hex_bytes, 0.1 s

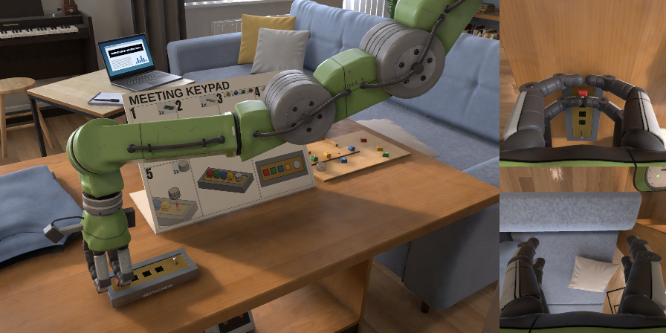R 937 366 1471, 0 100 0, -85 0 -53, 126, tips 18 -74 147, 18 74 147, -18 74 147, -18 -74 147. L -238 542 616, -6 100 -3, -51 0 86, 2, tips 18 10 130, 18 -8 129, -18 -8 130, -18 8 130. Base. Camera 574, 0 46 89, 100 -1 0

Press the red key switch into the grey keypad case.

8008008008008008000008008008008008008008008008008008008007FB80B808800800800F9C800800800800800800800800800800800800800800800
